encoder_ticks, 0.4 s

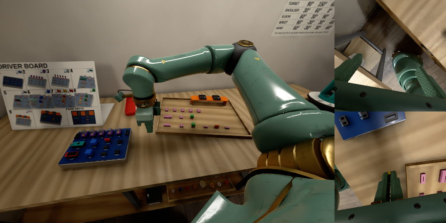R joints 121 44 -102 118 -110 104 -14, 447 -173 91, -1 -1 -100, 81 -58 0, 4. L joints 146 64 -107 103 164 -136 91, 451 359 237, 0 0 -100, 0 -100 0, 110. Torso joints 229. Base. Head -38 40. Camera 181 -52 413, 61 -47 -64, -61 -79 0
3428,2545,892,3392,796,3227,1886,4,3708,2779,827,3220,3915,496,3081,110,229,0,0,2048,1620,2502

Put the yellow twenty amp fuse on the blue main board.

3387,2316,923,3199,808,3210,1906,0,3708,2779,827,3219,3916,496,3080,110,229,0,0,2048,1620,2502
